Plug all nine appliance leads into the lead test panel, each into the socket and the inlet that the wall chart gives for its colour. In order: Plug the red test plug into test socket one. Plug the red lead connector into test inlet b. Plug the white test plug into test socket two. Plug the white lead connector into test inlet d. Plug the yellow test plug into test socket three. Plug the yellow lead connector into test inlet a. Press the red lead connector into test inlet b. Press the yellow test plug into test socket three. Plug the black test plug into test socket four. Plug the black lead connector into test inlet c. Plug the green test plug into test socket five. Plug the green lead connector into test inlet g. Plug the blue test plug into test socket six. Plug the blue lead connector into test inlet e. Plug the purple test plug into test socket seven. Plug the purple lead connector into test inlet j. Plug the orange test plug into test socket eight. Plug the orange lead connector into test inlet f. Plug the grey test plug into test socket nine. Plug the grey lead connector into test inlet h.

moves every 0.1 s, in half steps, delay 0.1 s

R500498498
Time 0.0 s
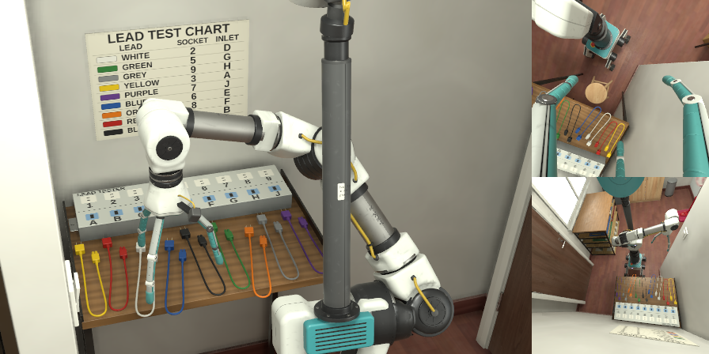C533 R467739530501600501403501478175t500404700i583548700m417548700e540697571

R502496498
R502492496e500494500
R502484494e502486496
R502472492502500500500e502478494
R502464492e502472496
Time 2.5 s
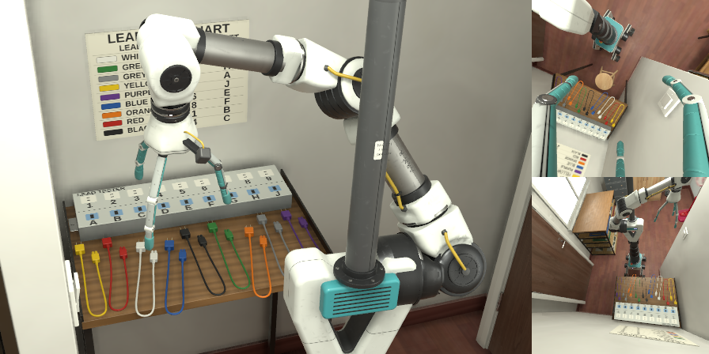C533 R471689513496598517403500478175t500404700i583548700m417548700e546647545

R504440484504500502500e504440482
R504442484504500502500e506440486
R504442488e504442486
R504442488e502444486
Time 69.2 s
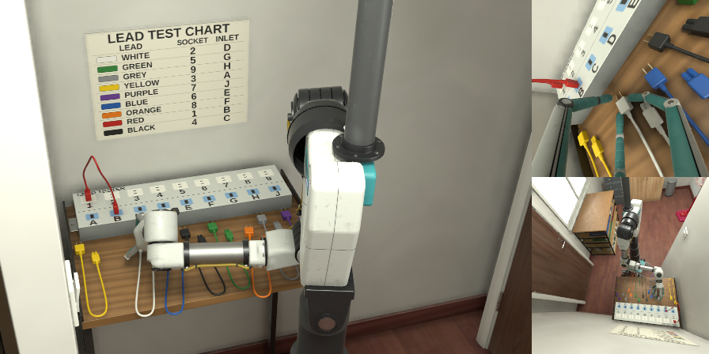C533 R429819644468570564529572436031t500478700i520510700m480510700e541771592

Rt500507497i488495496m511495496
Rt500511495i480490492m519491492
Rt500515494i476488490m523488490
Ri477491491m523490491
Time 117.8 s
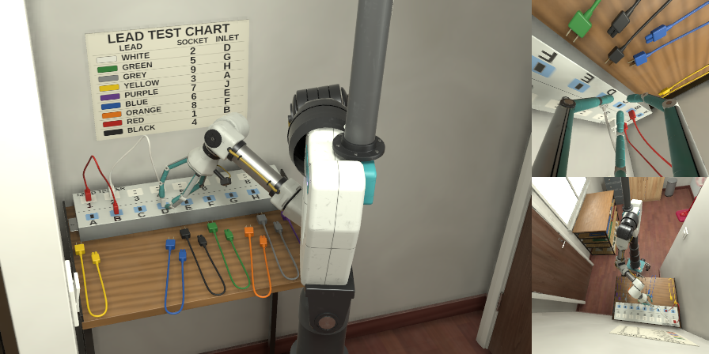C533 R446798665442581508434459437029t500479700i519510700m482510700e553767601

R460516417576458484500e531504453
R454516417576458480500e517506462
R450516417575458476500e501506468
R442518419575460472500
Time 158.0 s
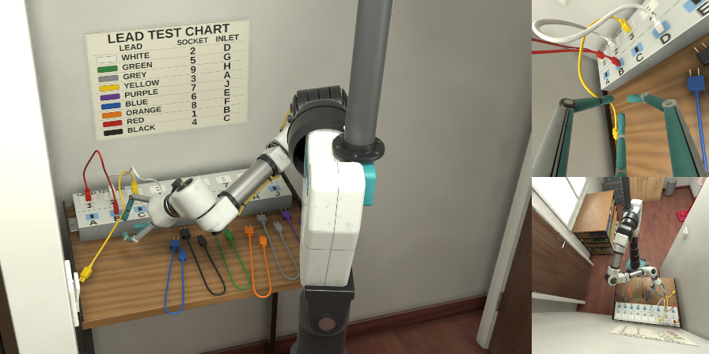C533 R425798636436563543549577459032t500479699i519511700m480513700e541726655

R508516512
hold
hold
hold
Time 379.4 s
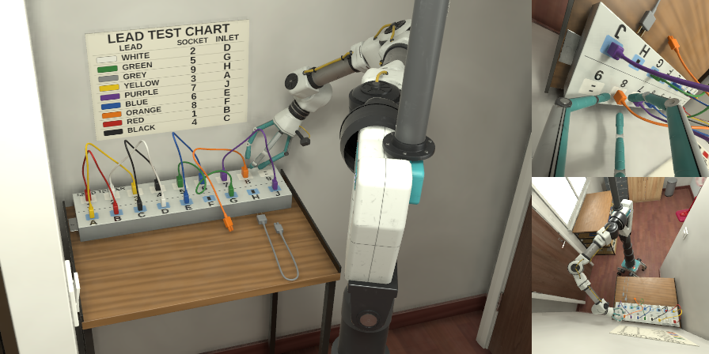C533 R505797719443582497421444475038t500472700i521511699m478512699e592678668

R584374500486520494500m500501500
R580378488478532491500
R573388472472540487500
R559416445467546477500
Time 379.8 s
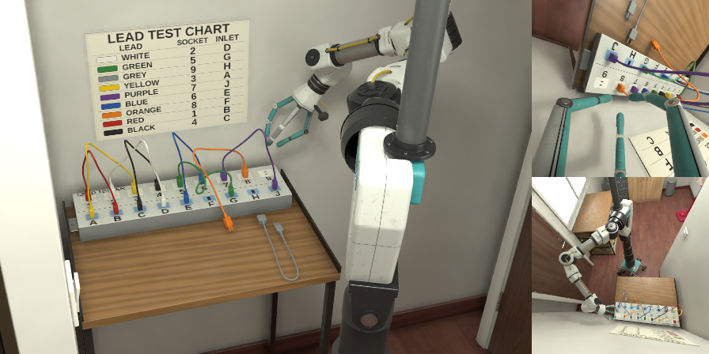C533 R518777719446584497416446490038t500475699i522512700m478512700e608669661

R544446419465546469500
R534470393465546461500
R529482379467546455500
R527488373473548453500
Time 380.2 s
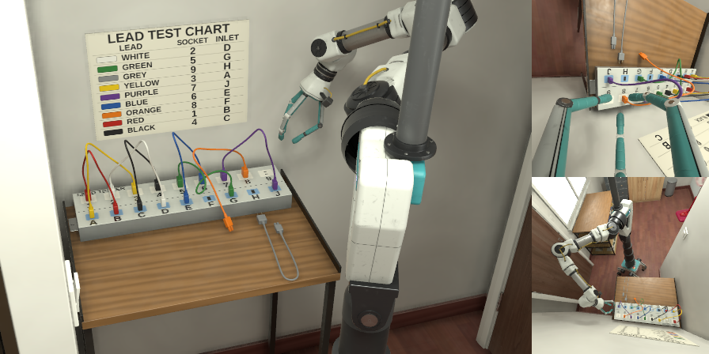C533 R527768706461592494410463522038t500475699i522512700m478513700e613653656

R521492377481550452500
R503502384493554456500
R482514392503554460500
R454526395511552464500
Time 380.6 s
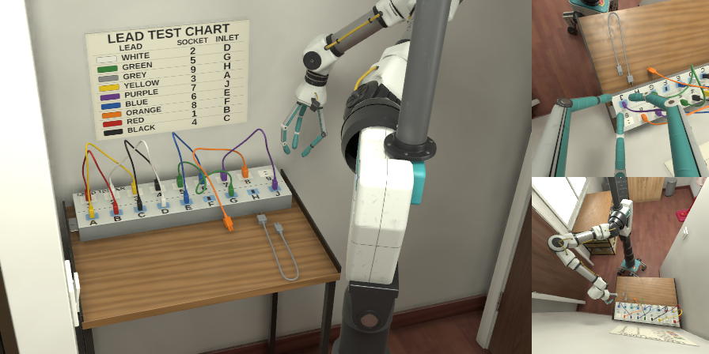C533 R532768686484599493414490551038t500475699i522512700m478513700e605636653

R430536396517550468500
R412544398519548470500
R400550404523550469500
R396552418525548473500
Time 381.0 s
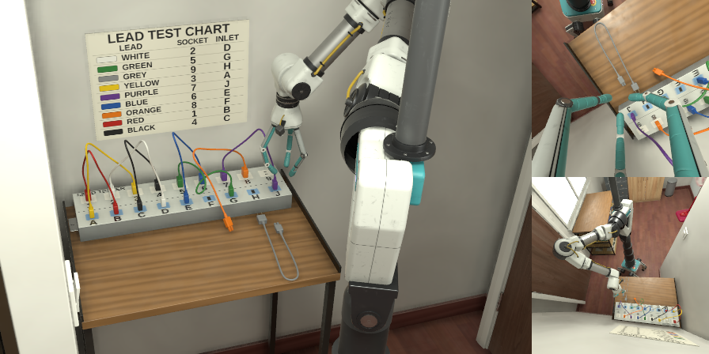C533 R523774670504600504430500572038t500475699i522512700m478513700e587633658

R402550432527546475500
R411548442528544479500
R419546452528544481500
R421548460530546481500e420752496
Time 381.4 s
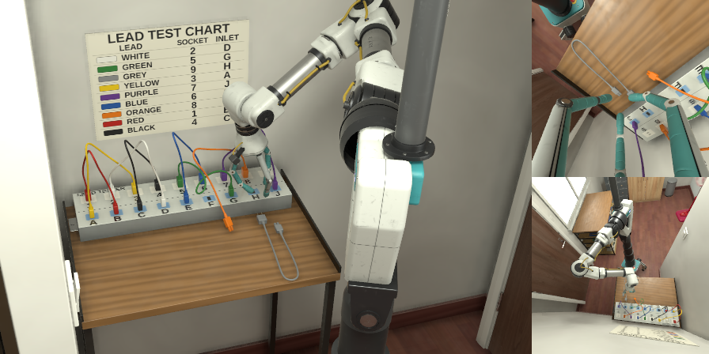C533 R507783659521597515451497587038t500475699i522512700m478513700e572664670

R421550466532548481500
R421552470538550481500
R423554474544552481500e371662437
R423556478548552481500e358612433
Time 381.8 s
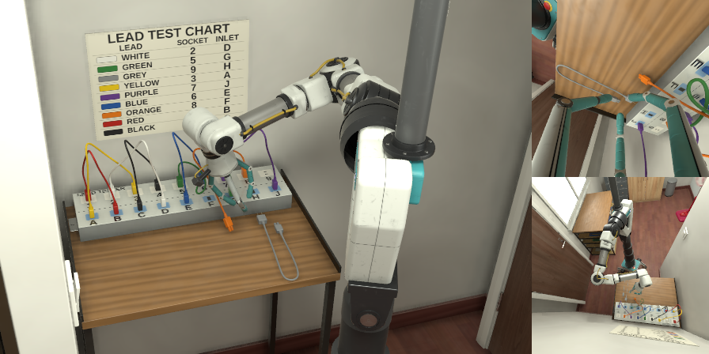C533 R495791655536590524477484596038t500475699i522512700m478513700e558704667

R424558486548552481500e346562436
R420566494548550483500e340534430
R430572506544544485500e358516431
R453576527530530491500e395510444
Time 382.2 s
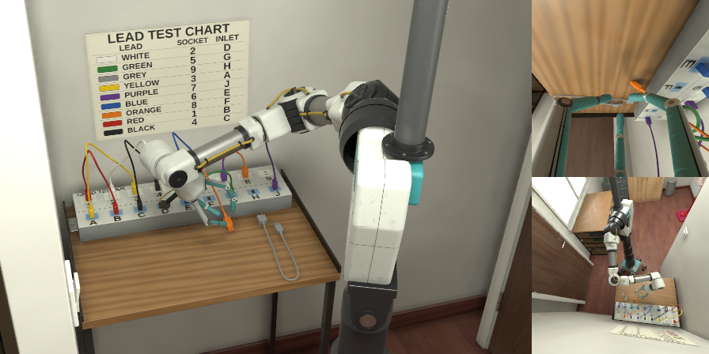C533 R483801653554577532502460592038t500475699i522512700m478513700e533719656

R481572544516516498500e443504467
R505556552
R515538544
R513520526
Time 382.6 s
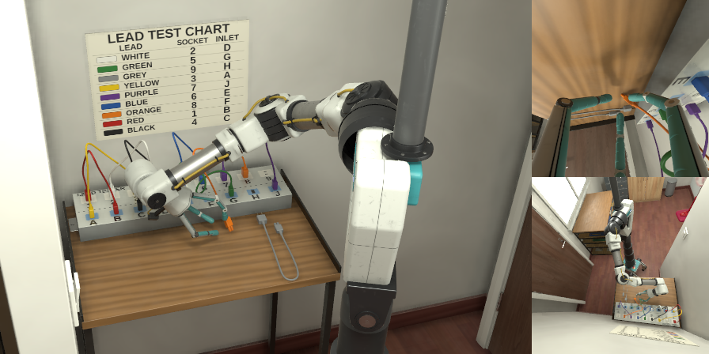C533 R480812660560572534510451587038t500475699i522512700m478513700e519720648

hold
hold
hold
R508498504500500504500t500501500i498500500m502499500
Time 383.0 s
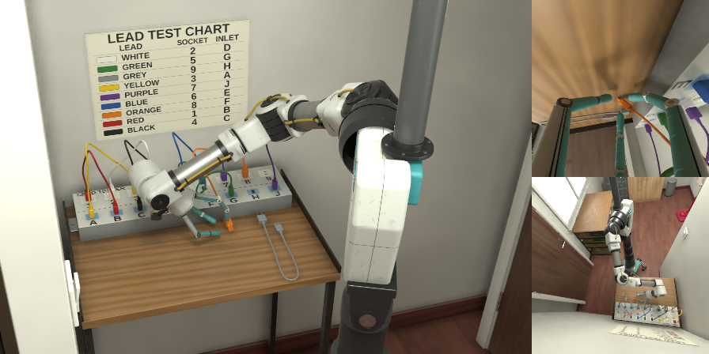C533 R481814662560573534510451587038t500475699i522512700m478513700e520721648

R514502512498502508500
R522506519t500508498i490494497m511494497
R524508519t500502500i498499500m502499500
R520506516498500502500t500504500i495497499m505497499
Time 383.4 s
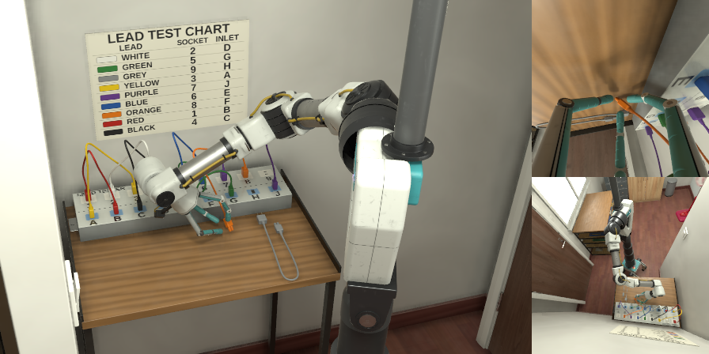C533 R483815665557575533512452587024t500480698i516509698m484509698e523720651

R514502510t500513497i484491495m516491495
Rt500502500i497498500m503498500
Rt500495501i506504502m494504502
Ri508507503m492507503
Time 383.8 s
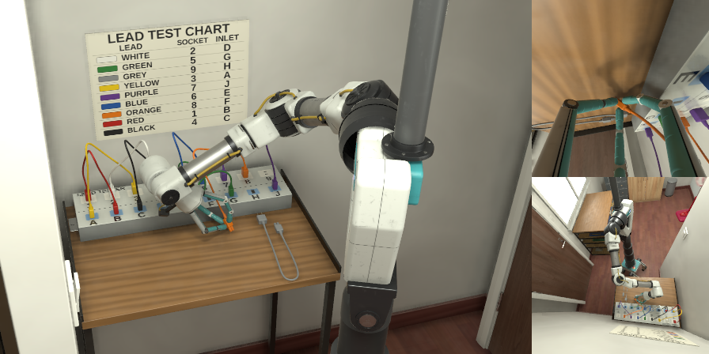C533 R485816667557575532513453587015t500485698i512505698m488506698e525719652

Rt500497501m495504501
Ri501501500m499501500
hold
Rm501499500
R504496498t500505500i496497500m504497500
R508492500m504497500
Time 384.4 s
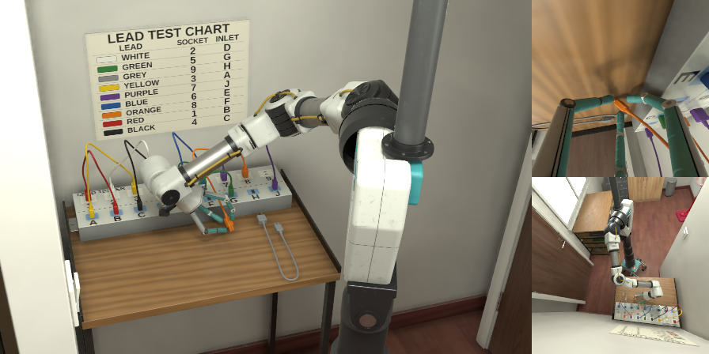C533 R485816667557575532513453587028t500480699i518510699m482511700e526719652

R510492500t500505500i496498500m505497500
Rt500505500i495498500m505497500
R504494496t500505500i496498500m505498500
R500494494t500505500i496497500m505497500
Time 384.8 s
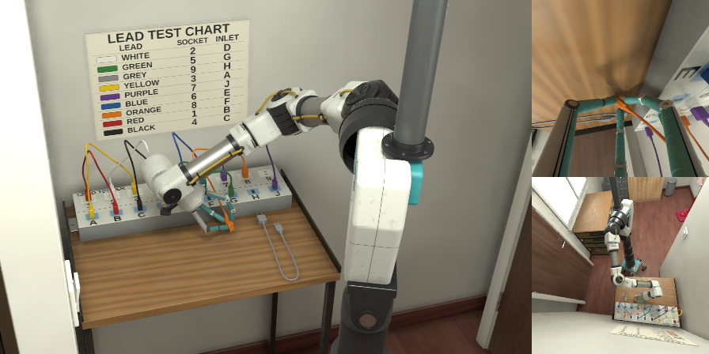C533 R486816667557575532512453587016t500487699i513508700m488507700e527719653

R498490492502496502500t500505500i500500499m501500500
R498482490504490506500t500504498i493497497m507496497
R500468488508480514500t500509495i483492493m516491492
R500450486513466524500t500515493i475486489m524487488
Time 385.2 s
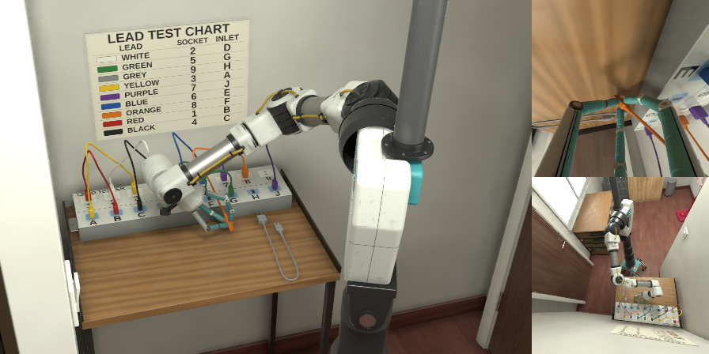C533 R485815666556576534511453587010t500492699i512507699m489506700e527718653

R500440488515454532500t500515494i474487488m526488488
R498438494517448536500
R496442504519446538500t500513495
R492446516519446538500m526490489
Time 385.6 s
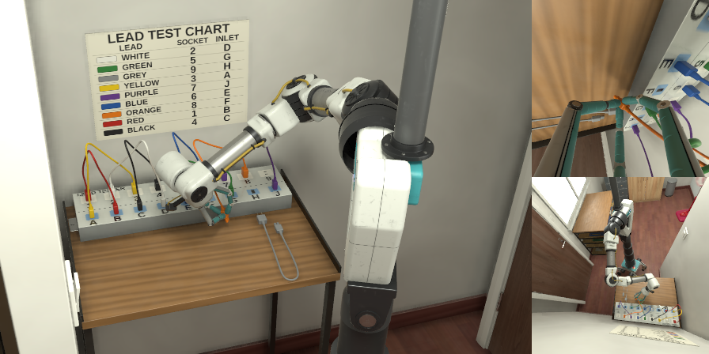C533 R483807666534580550500447585005t500495697i510505699m490504699e537712661

R491456530519446538500i474489489
R485468546519446538500
R485484556517452532500t500514495i476487489m524488489
R483496560513460526500
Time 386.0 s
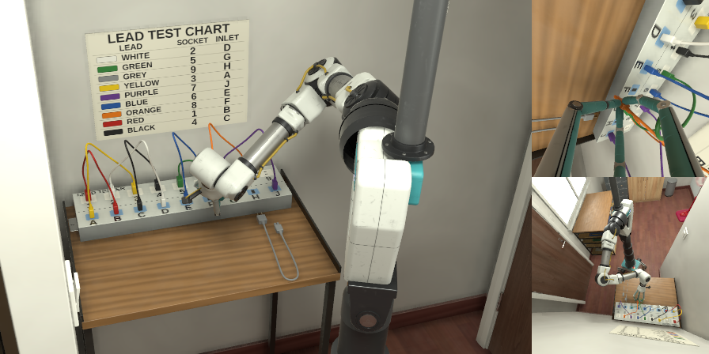C533 R479800672499577563487437577005t500495697i510505699m490504699e551703667

R483504556508472518500
R487510548506484510500
R491508532504492506500
hold
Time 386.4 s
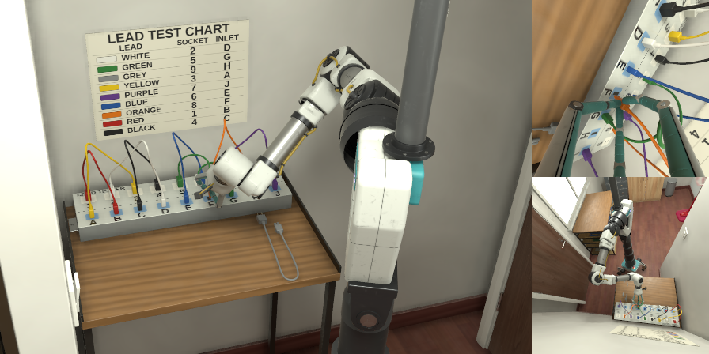C533 R474800682477572566482431570005t500496697i510504699m490503699e559698669

R498498506
hold
hold
hold
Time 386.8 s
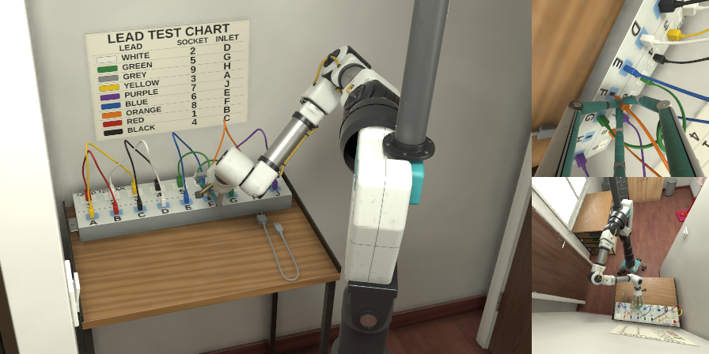C533 R473800684476571566481430569005t500496697i510504699m490503699e559698669

R500498498492496496500
R500500500486494492500
R500500504482490488500
R500502504482490488500
R502502504486492490500
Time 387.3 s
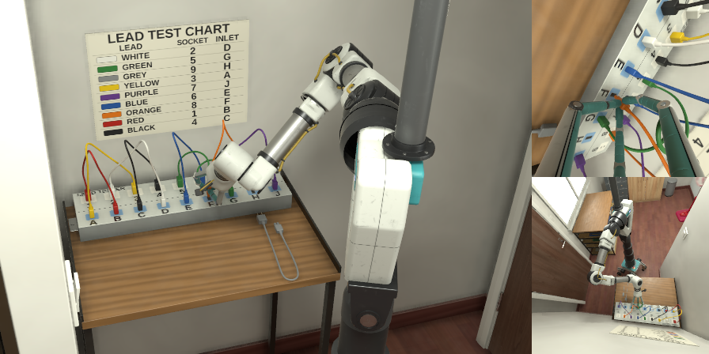C533 R473801684477576561477435572005t500496697i510504699m490503699e560696670

R502502500
R500502498
R500504498
R500506498
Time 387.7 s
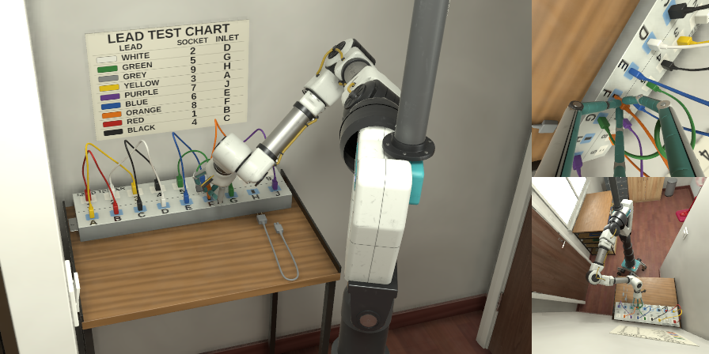C533 R473802684478580556472440575005t500496697i510504699m490503699e561694670

R502508498
R502506498
R502506498
hold
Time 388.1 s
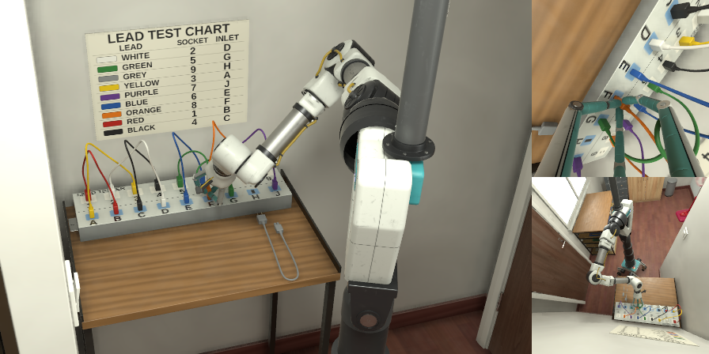C533 R473803684478580556472440575004t500496697i511504699m490503699e561694670

hold
hold
hold
hold
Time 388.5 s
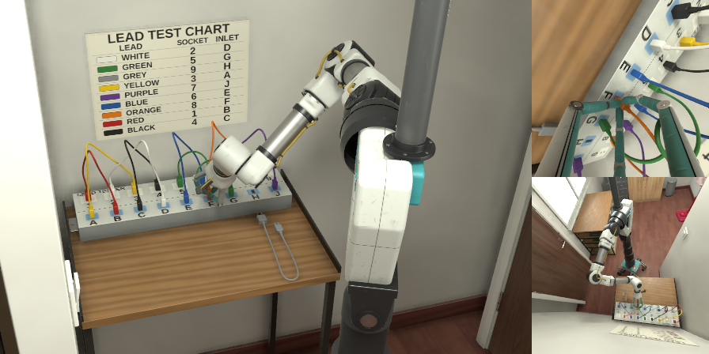C533 R473804684478580556472440575004t500496697i511504699m490504699e561695670

hold
R500502498
R498504498
R498506498
R500508498
hold
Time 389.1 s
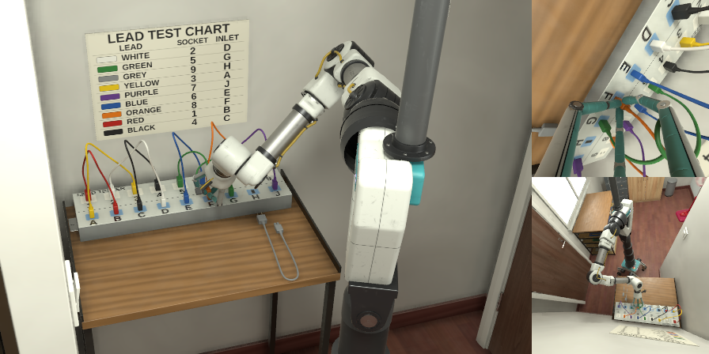C533 R473804684478580556472440575004t500496697i511504699m490504699e560695670

hold
hold
hold
hold
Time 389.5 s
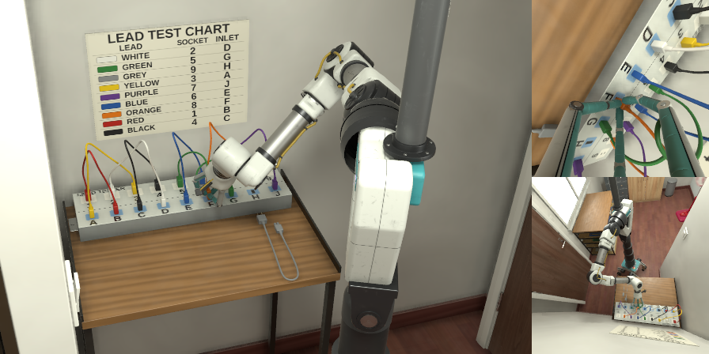C533 R473805684478580556472440575004t500496697i511504699m490504699e560695670

hold
R500504504490500496500t500518492i468483484m532483484
R498506508482500494500t500520491i467482483m533482483
R498508508i466482483
R498512504m534482482
R500518500
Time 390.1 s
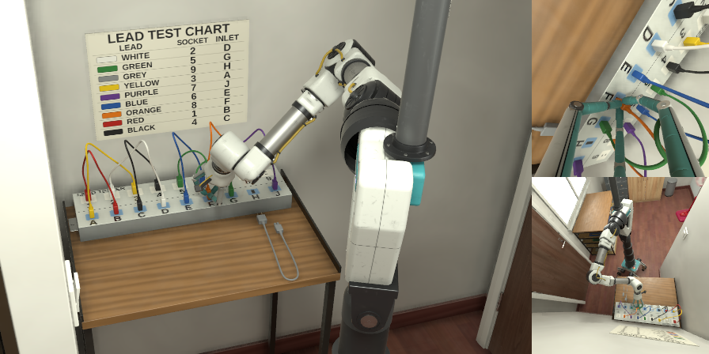C533 R473805684480584551471446579003t500497696i510505699m490504699e561694670

R500522500
R500526502
R500526504
R498528504
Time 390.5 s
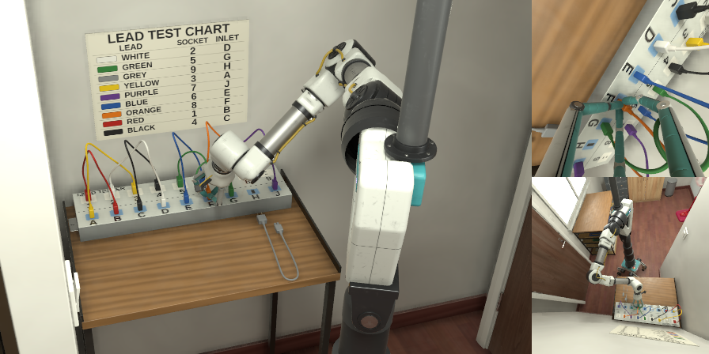C533 R473806684480584550471446579001t500500695i510505699m490503698e561694670

R498530504
hold
hold
R498512506496500498500
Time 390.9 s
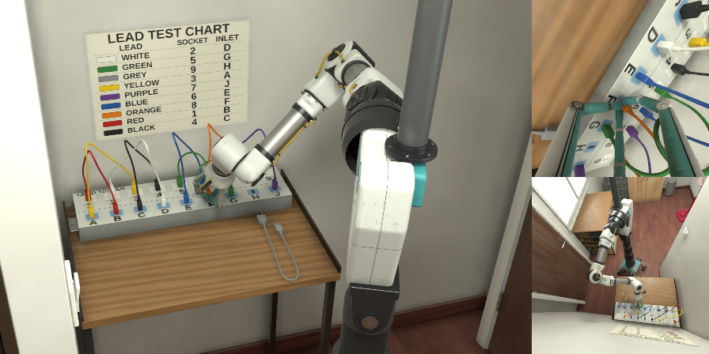C533 R473808684480584550471446579002t500501694i510505699m490503698e560695670

R498504506
R498498506
R498496506
R498496504
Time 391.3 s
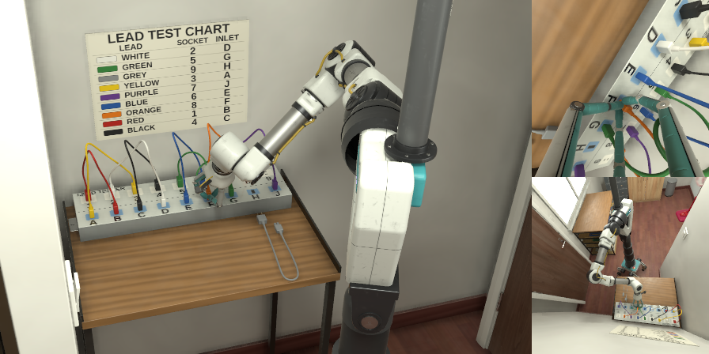C533 R473807684480585549471447580001t500501694i510504699m490503698e561694670

hold
R498500504
R498502504
hold
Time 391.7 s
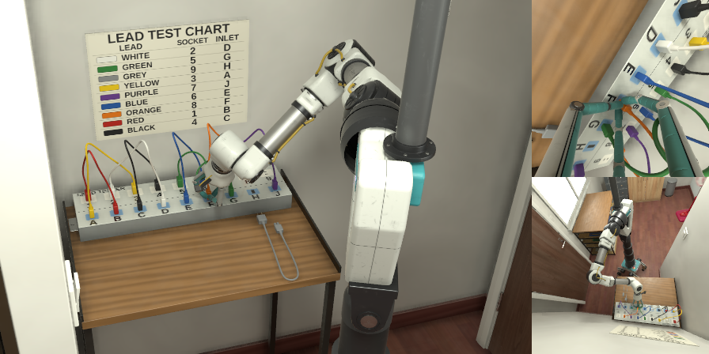C533 R473807684481585548470448580001t500500695i510503699m490502698e561694670

hold
Rt500516493i467484483m534485483
Rt500507497i477489489m524490489
Rt500489502i497501497m504502497
Rt500476505i511509501m490510501
Rt500475505i513511501m487512501
